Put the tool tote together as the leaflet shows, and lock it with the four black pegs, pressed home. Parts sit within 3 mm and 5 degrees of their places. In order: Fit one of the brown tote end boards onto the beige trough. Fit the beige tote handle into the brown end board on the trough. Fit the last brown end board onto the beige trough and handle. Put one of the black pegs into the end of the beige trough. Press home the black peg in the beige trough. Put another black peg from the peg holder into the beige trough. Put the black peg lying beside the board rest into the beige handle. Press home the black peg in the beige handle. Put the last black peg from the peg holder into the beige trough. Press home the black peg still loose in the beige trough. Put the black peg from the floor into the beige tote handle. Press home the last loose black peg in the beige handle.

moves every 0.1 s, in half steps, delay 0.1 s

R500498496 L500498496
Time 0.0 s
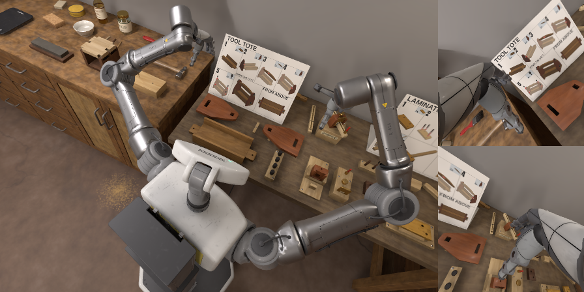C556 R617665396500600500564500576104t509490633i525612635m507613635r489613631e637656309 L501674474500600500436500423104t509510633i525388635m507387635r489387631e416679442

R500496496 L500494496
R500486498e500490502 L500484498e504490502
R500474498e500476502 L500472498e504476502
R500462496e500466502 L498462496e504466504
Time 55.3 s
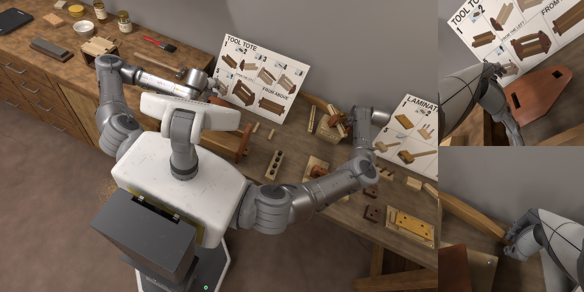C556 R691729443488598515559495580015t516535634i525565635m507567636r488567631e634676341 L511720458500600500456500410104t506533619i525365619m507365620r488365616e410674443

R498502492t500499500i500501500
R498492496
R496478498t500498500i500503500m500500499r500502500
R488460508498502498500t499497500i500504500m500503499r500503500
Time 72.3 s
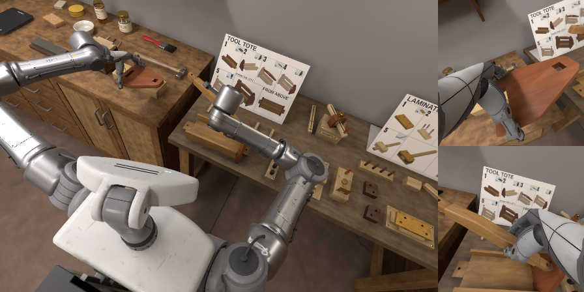C556 R523687418474594522566501575020t516533634i525569635m506570635r489570631e587671338 L427691455527595487458500409104t508520628i525375626m507375626r489375625e346636369

R502498494t497526490 Lt495476506
R502498494t497526490 Lt495476506
R504498494t497526490r499495499 Lt495476506
R504496494t497526490 Lt495476506i498510503
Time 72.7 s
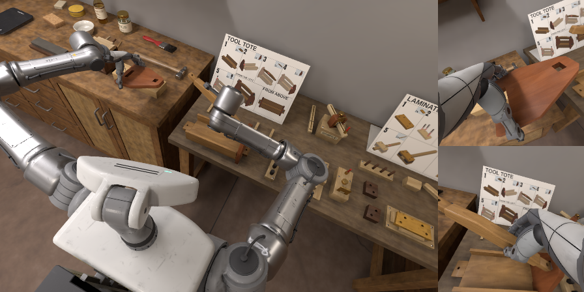C556 R523687417474594522566501575020t516533634i525569635m506570635r489570631e588671338 L427691455527595487458500409104t508520628i525375626m507375626r489375624e346636369

R504498494t497526490 Lt495476506
R504498494t497526490 Lt494476506
R504498494t497526490 Lt494476506
R500496496t497526490 Lt494476506i499510504
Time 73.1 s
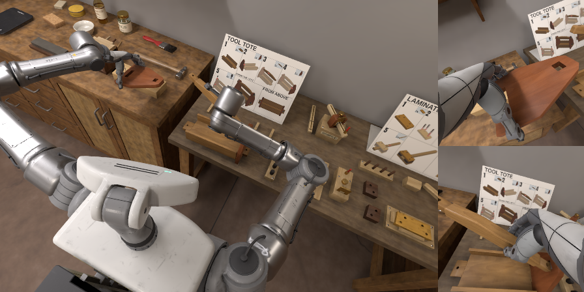C556 R524687417474594522566501575020t516533634i525569635m506570635r488569631e588671337 L427691455527595487458500409104t508520628i525375626m507375626r489375625e346636369

Rt497526490 Lt494476506
Rt497526490 Lt494476506
Rt497526490 Lt494476505
Rt497526490i498486495 Lt494476505r501508503
Rt497526490 Lt494477505
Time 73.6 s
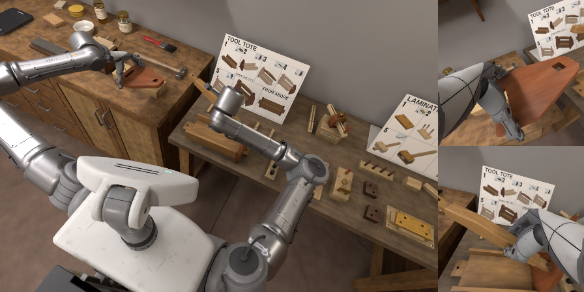C556 R524687417474594522566501575020t516533634i525569635m506570635r488569631e588671337 L427691455527595487458500409104t508519628i525375626m507375626r489375624e346636369

Rt497526490 Lt494478505
R502496498500500498500t497526490r501495498 Lt494478505
R502496498498498496500t497526490 Lt493477506
R500494500494498494500t497526490 Lt493477506
R500494500494498492500t497526490 Lt493477506
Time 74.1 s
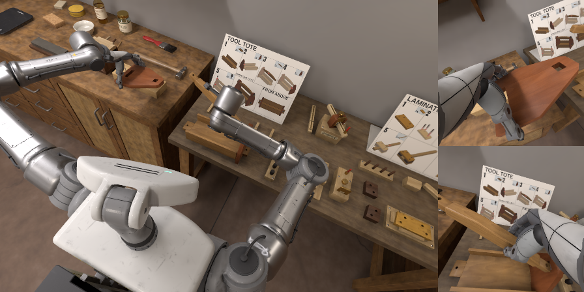C556 R524687417475594521566500575020t516533634i525569635m506570635r488569631e588671338 L427691455527595487458500409104t508520628i525375626m507375626r489375625e346636369

R498500496496490490500t496526490 Lt493476506
R496506494496484488500t496526490 Lt493476506
R494506492494484488500t496526490 Lt493476506m501505501
R492508488494484488500t496526490r500496499 Lt493476505i500510503
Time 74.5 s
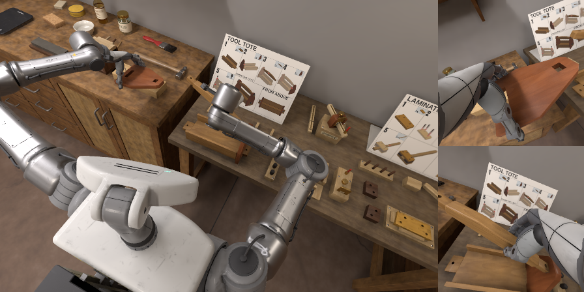C556 R523688417481597516561499579020t516533634i525570635m506570635r489569631e587668339 L427691455527595487458500409104t508520628i525375626m507375626r489375624e346636369

R492510486492484486500t496526490 Lt493476505
R494512486492486486500t496526490 Lt493476505m500506501
R494512486492486486500t496526490 Lt493477505i499511504
R496512484494486488500t496526490 Lt493477505
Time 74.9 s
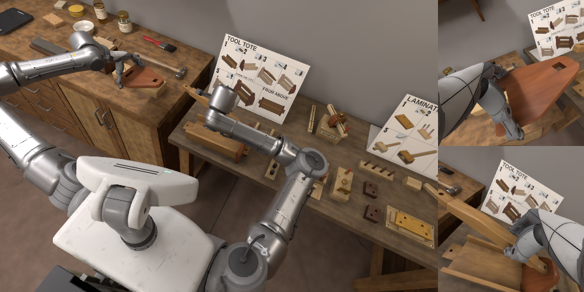C556 R522691415490599509551498586020t516533634i525570635m506569635r489569631e586666340 L427691455527595487458500409104t508519628i526375626m507375626r489374624e346636369

R498510484496490490500t496526490 Lt493477506
R500510484496492494500t496526490i499485495 Lt493477506r500508503
R500506486498494498500t496526490 Lt493476506i499510504
R502504488t496526490i498485495m500493497 Lt493476505
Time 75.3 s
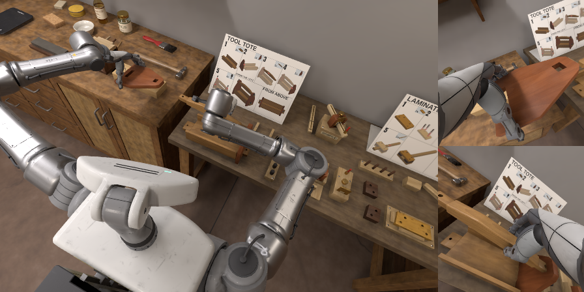C556 R521695412497600504544498590020t516533634i525570635m506569635r489569631e586666340 L427691455527595487458500409104t508520628i525375626m507375626r489375624e346636369

R502502492t496526490 Lt493476505
Rt496526490 Lt493477505
Rt496526490 Lt493477505
Rt496526490 Lt493477505
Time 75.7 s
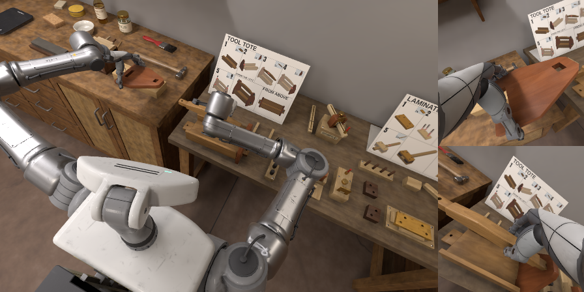C556 R522696410497600504543498590020t516533634i525570635m507569635r489569631e587667340 L427691455527595487458500409104t508519628i525375626m507375626r489374624e346636369

Rt496526490 Lt493477505
Rt496526490 Lt493477505
Rt496526490 Lt493477505
Rt496526490 Lt493477505
Rt496526490 Lt493477505
Rt496526490 Lt493477505
Rt496526490 Lt493477505
Rt496526490 Lt493477505
R502496494t496526490 Lt492476505
R506494490498498502500t495526490 Lt492476505
R510494488t495526490 Lt492476505m501506501
R514496490t495526490 Lt492477505
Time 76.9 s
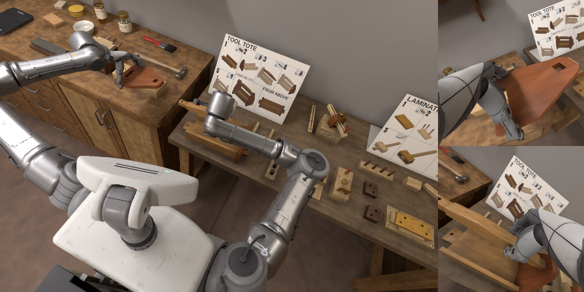C556 R522695410497600503542499591020t516533634i525569635m507570635r489569631e587667339 L427691455527595487458500409104t508519628i525375626m507375626r489374624e346636369

R514496490t495526490 Lt492476505
R514496490t495526490 Lt492476505
R514496490t495526490 Lt492476505
R512496490t495526490 Lt492476505
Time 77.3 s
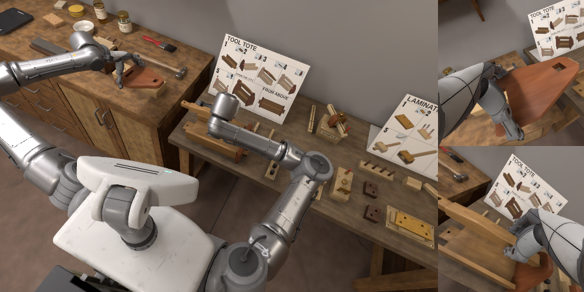C556 R525695408497600503542499591020t516533634i525569635m507570635r489569631e590667337 L427691455527595487458500409104t508519628i525375626m507375626r489374624e346636369

R510496490t495526490 Lt492476505
Rt495526490 Lt492476505
R502500496498500498500t495526490 Lt492476505
R498504498496500492500t495526490e488490512 Lt492476505
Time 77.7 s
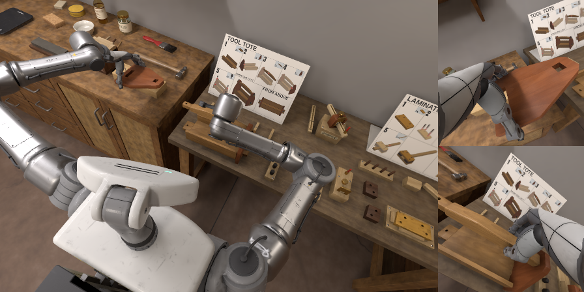C556 R527695407497600503542499591020t516533634i525569635m507570635r489569631e591667336 L427691455527595487458500409104t508519628i525375626m507375626r489374624e346636369

R492506500496500490500t495526490e482482518 Lt492476505
R488506504496500490500t495526490e480478520 Lt492476505
R488508504496500490500t497513496i499492498m500497499r500498499e482478518 Lt492476505
R488506502496500492500t500501500i500499500m500500501r500500501 Lt492476505
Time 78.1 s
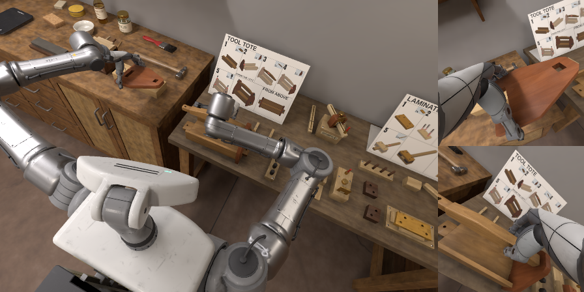C556 R525697408504600499542499591020t516533634i525570635m507570635r489569631e588664339 L427691455527595487458500409104t508519628i525375626m507375626r489374624e346636369

R492502500496500494500t500499500i500501500m500501500r500501500 Lt492476505
R496502500r500501500e488486510 Lt492476505
R488502504r500500499e486484512 Lt492476505
R474502509500502498500e470490521 Lt492476505
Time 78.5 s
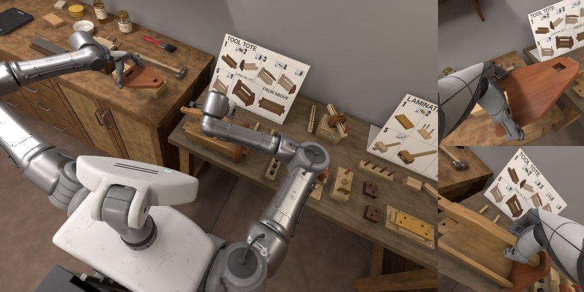C556 R523699409508600497542499591024t515530634i525571635m507571635r489570631e585660341 L427691455527595488458500409104t508519628i525375626m507375626r489374624e346636369

R460504517t500497500i500504500m500504500r500504500 Lt492476505
R450506523498500496500t499492500i500509500m500508500r500509500 Lt492476505
R448508523498500496500t499491500i500509500r500509500e443484535 Lt492476505
R448506523500502496500t499495500i500504500r500505500e443464533 Lt492476505
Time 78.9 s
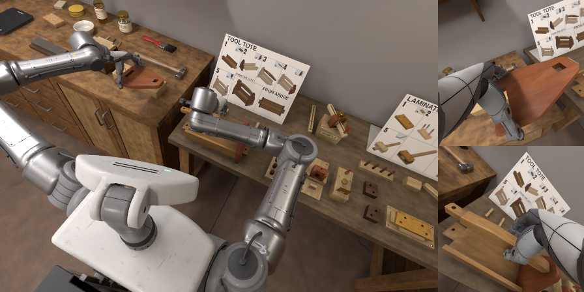C556 R515700413510599495543500590032t515527634i525575635m507575635r488575631e577659347 L427691455527595488458500409104t508519628i525375626m507375626r489374624e346636369

R448504521500502496500e439476531 Lt492476505
R446504521500502498500i500499500e437490529 Lt492476505m500505501
R450508519498502498500 Lt492476505
R458506519 Lt492476505
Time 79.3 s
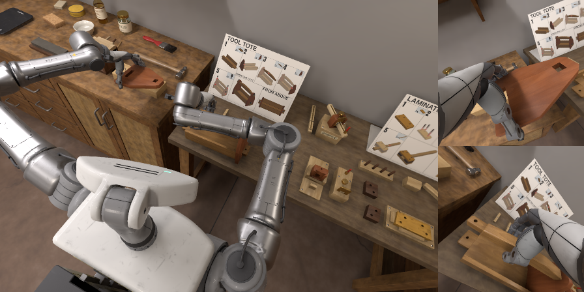C556 R502702419514599493544500590041t514522634i525579635m507579635r488580631e564654353 L427691455527595488458500409104t508519628i525375626m507375626r489374624e346636369

R472502513500500498500t500503500i500498500m500497500r500497500 Lt492476505
R490502502t501507500i500494500m500493500r500493500 Lt492476505
R500500496t501509500i500491500m500490500r500491500 Lt492476505
Rt502510500i500490500m500490500r500490500 Lt492476505
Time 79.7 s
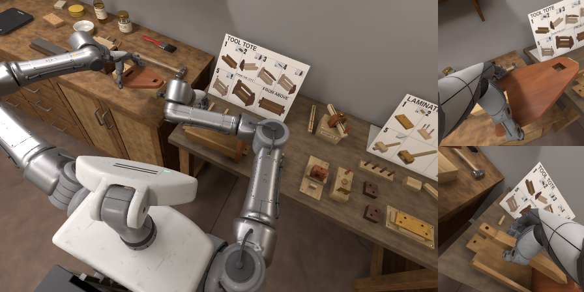C556 R497703422515599492545500590031t515527634i525575635m507574635r488575631e556654356 L427691455527595487458500409104t508519628i525375626m507375626r489374624e346637369

Rt501509500i500490500m500495500r500495500 Lt492476505
Rt500503499i500500499m500499499r500499500 Lt492476505
Rt501515495i499495498m499497498r500497499 Lt492476505i500510503
Rt502525490i498489495m499493496r500496499 Lt492476505
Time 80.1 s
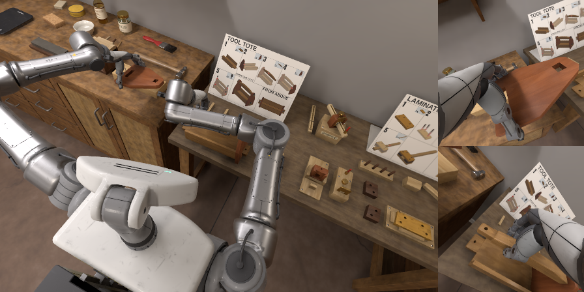C556 R497703422515599493544500590023t515530635i525569636m507570636r488570632e556654356 L427691455527595487458500409104t508519628i525375626m507375626r489374624e346637369

Rt502526490i498487495r500495498 Lt492476505
Rt502527490i498484495m500489496 Lt492476506
Rt502527491 Lt492476506
Rt502527490m500490497 Lt492475506
Rt502527490i499486495r500496499 Lt492475505
R504490496504502504500t502527490 Lt492475505
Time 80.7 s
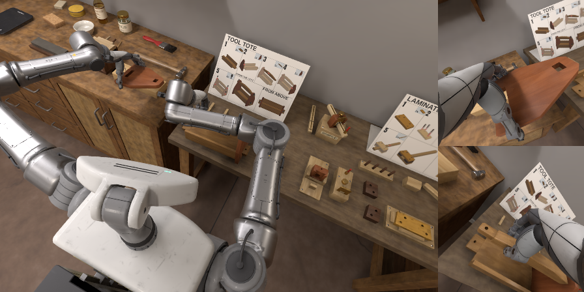C556 R497703422515599493544500590020t516532634i524569635m507569635r488569631e556654356 L427691455527595487458500409104t508520628i526375626m507375626r489374624e346637369

R508476496506502510500t502527490 Lt492476505
R510464494508502516500t502527490 Lt492477505i499511504m501506501
R512456492510502518500t502527490 Lt492477505
R512458492508500518500t502527490 Lt492476505
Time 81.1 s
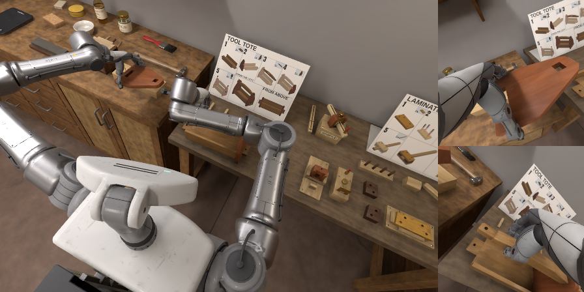C556 R498698422506600497545500589020t516532634i525568635m507569635r488570631e560654355 L427691455527595487458500409104t508519628i526375626m508375626r489374624e346637369

R510470492506500514500t502527490 Lt492476505
R514476490506500510500t502527490 L510492492498500496500t492476505r500508503
R518472488506500512500t502527490 L526486483496498488500t492476505
R528464485508500516500t502527490 L542478475494498480500t492476505
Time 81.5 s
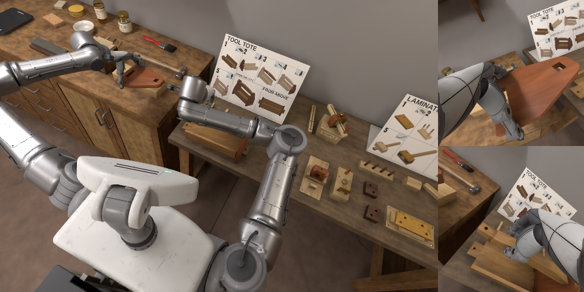C556 R501692420496600502545500589020t516532634i525569635m507569635r488569631e568654352 L429690455530595487458500409104t508519628i526375626m508375626r489374624e346637369

R538454479510500520500t502527490e557502471 L555474467492498476500t492476505
R547450473512500522500t502527490e565504463 L561472465491496474500t492476505
R553450469514500524500t502527490e571508455 L561474465491496472500t492476505
R559452469513500526500t502527490 L561474467491498472500t492476505
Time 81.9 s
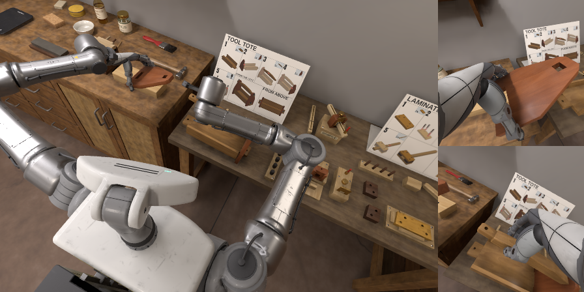C556 R507684417483598509545500589020t516532634i525569635m507569635r488569631e580655345 L440686449544588483460502408104t508519628i526375626m508375626r489374624e346636369

R565454467511502528500t502527490 L561474467491498470500t492476505
R569458463511500530500t502527490 L563474465491496470500t492476505
R571464461513500528500t501527490 L563474463491496472500t492476505
R569470461513500528500t501527490 L563474465491498472500t492476505
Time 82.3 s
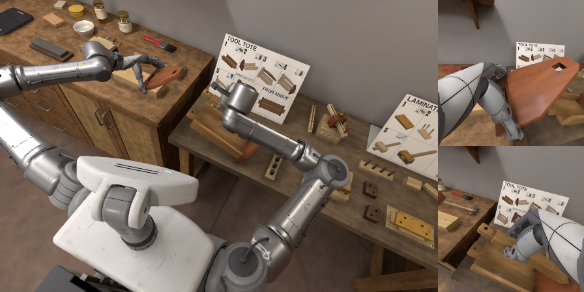C556 R521673410460589520545500589020t516532634i525568635m507569635r488569631e597660331 L456679441564573478464504407104t508519628i526375626m508375626r489374624e346637369

R565476465511500526500t501527490 L561476467491496472500t492476505m500506501
R559484471510500522500t501527490e543526431 L561478467491496472500t492476505
R550494475508500516500t501527490e535520439 L561478465491498472500t492476506
R540502479504500510500t501527490 L563476465491498472500t492476506
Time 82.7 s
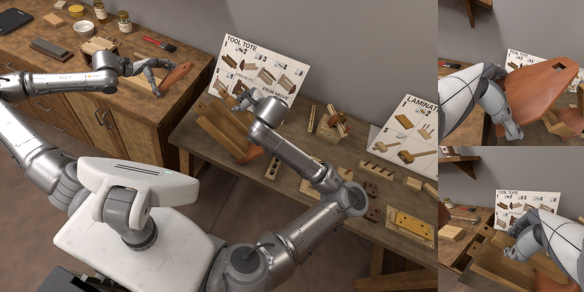C556 R534668404445579528545500589020t516532634i525568635m507569635r488569631e610667314 L470673434578557475467504406104t508519628i525375626m507375626r489374624e347641372

R528508485502500506500t501527490 L563478465491496472500t492475506r501507502
R520506490502500504500t501527490 L565482465493496472500t492475505
R512506492t501527490 L565490465493498474500t492475505
R506504494t501527490 L563502467492498478500t492476505i500511504m500506502
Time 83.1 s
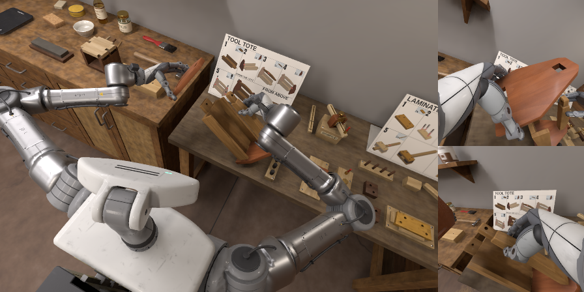C556 R540670401441576529545500589020t516532634i525568635m507569635r488569631e614670305 L484669427589538474470505405104t508519628i525375626m507375626r489374624e351660378

Rt501527490 L563518465496498484500t491477505r500507502
Rt501527490 L557530469498500492500t491477505
Rt501527490 L544530477t491477505r500506502
Rt501527490 L528520485500500498500t491476505
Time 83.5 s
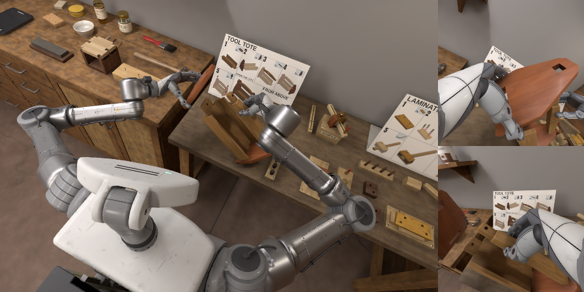C556 R540670401441576529545500589020t516532634i525568635m507569635r488569631e614671305 L497673421592529474471505404104t508519628i526375626m507375626r489374624e361686383

R502502496t501527490 L512508490t491476505
Rt501527490 Lt491476505
Rt501527490 Lt491476505
Rt501527490 Lt491476505
Rt501527490 L504502498500502498500t491476505
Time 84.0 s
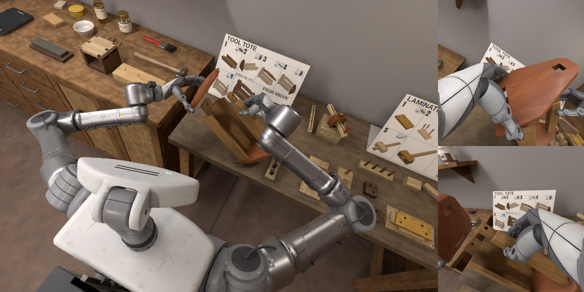C556 R540670401441576529545500589020t516532634i525568635m507569635r488569631e614670305 L499675420592528474471505404104t508519628i526375626m507375626r489374624e365692384

Rt501527490 L510512496498504492500t491476505
Rt501527490 L512518492496504492500t491476505
Rt500527490r501496499 L512514492498502496500t491476505
Rt500527490i498486496 L510506492t491476505
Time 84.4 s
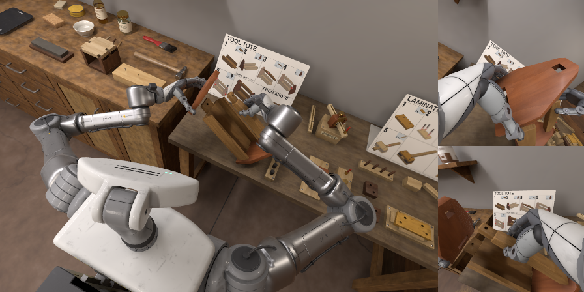C556 R540670401441576529545500589020t516532634i525568635m507569635r488569631e614670305 L500677420593525472470505405104t508519628i526375626m507375626r489374624e367696383

Rt500527490 Lt491477505
Rt500527490 L502498496t491477505
Rt500527489 Lt491477505
Rt500527490 Lt491477505
Rt500527490 L502498498t491477505
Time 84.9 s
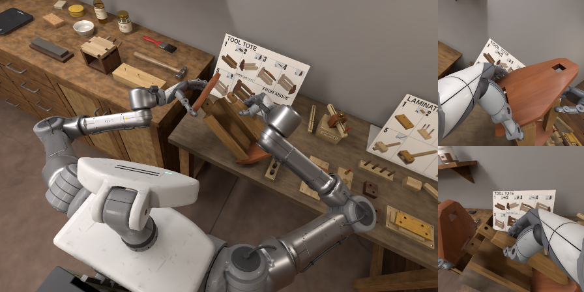C556 R540670401441576529545500589020t516532634i525569635m507569635r489569631e614671305 L502679419593524471469505405104t508519628i526375626m507375626r489374624e368699383

Rt500527490 L504500496t491477505
Rt500527490 L506502496t491477505
Rt500527490 L506502494500500498500t491477505
Rt500527490 L504500494t491477505
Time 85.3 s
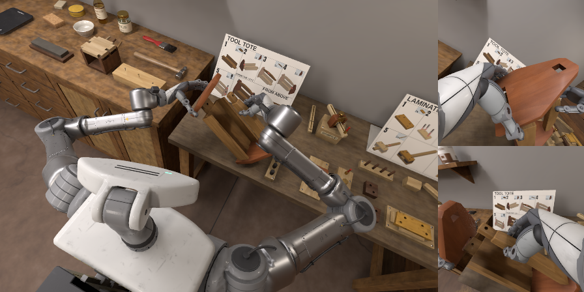C556 R540670401441576529545500589020t516532634i525569635m507569635r489569631e614671305 L503680419593524471469505405104t508519628i526375626m507375626r489374624e369699383

Rt500527490 L504500496t491477505
Rt500527490 L504498498t491477505
Rt500527490 L504496500t491477505
Rt500527490 L506494500t491477505
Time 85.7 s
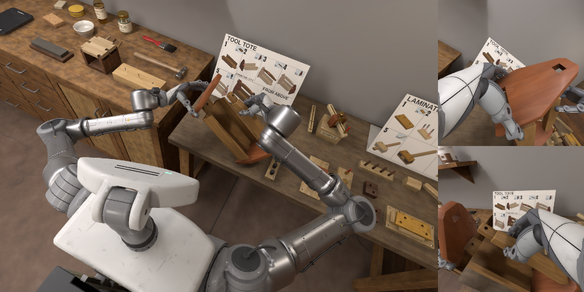C556 R540670401441576529545500589020t516532634i525569635m507569635r489569631e614671305 L503680418593523471469505405104t508519628i526375626m507375626r489374624e370701382

Rt500527490 L506492502502500502500t491477505r500507503
Rt500527490 L506492502502502506500t491477505
Rt500527490 L506492500502502510500t491477505e498454522
Rt500527490 L506494498504504514500t491477505e498446524
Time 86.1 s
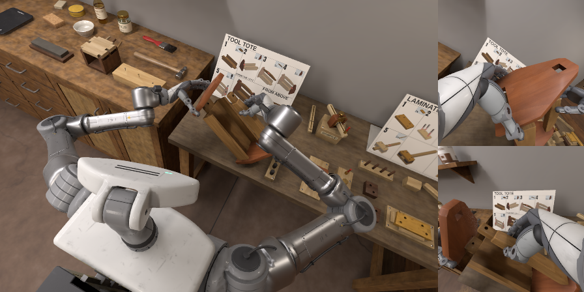C556 R540670401441576529545500589020t516532634i525569635m507569635r489569631e614671305 L505679419592526470468505405104t508519628i526375626m507375626r489374624e370698384

Rt500527490 L506496496504504516500t491477505
Rt500527490 L506498496504504518500t491477505
Rt500527490 L508498496506506518500t491477505
Rt500527490 L508498496506506518500t491477505
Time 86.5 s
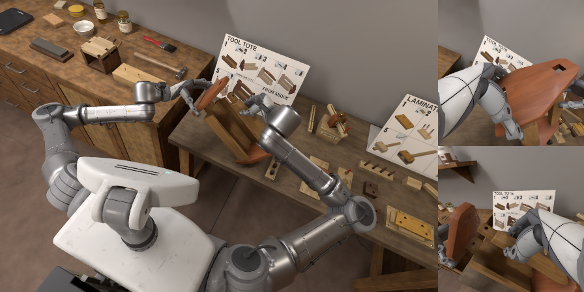C556 R540670401441576529545500589020t516532634i525569635m507569635r489569631e614670304 L506680419587538469465503406104t508519628i526375626m507375626r489374624e370687389

Rt500527490 L506500494504504514500t491477505
Rt500527490 L504500490502502510500t491477505
Rt500527490 L502504490502502508500t491477505
Rt500527490 L502504492502502506500t491477505
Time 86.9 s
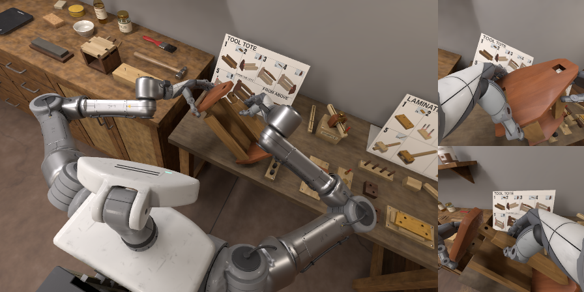C556 R540670401441576529545500589020t516532634i525569635m507569635r489569631e614670304 L507680418582546467462502407104t508519628i526375626m507375626r489374624e370679392

Rt500527490 Lt491477505i499511504r501508503
Rt500527490 Lt491477505
Rt500527490 L500498496t491477505
Rt500527490 Lt491477505r500508503
Rt500527490 L502498496502500502500t491477505
Rt500527490 L504498494502500504500t491477505
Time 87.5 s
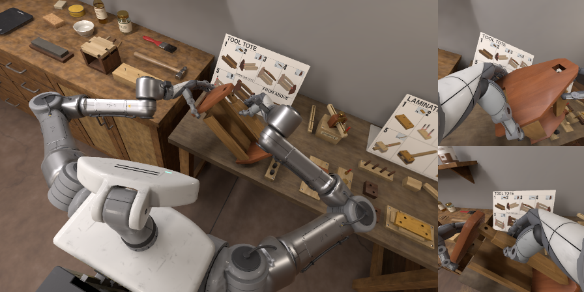C556 R540670401441576529545500589020t516532634i525569635m507569635r489569631e614670304 L507682417581549467461502408104t508519628i525375626m507375626r489374624e371678393

R504500498t500527490 L506500492t491477505m501505501
Rt500527490 L506500494t491477505
Rt500527490r499495498 L504500496t491477505
R504500498t500527490 Lt491477505
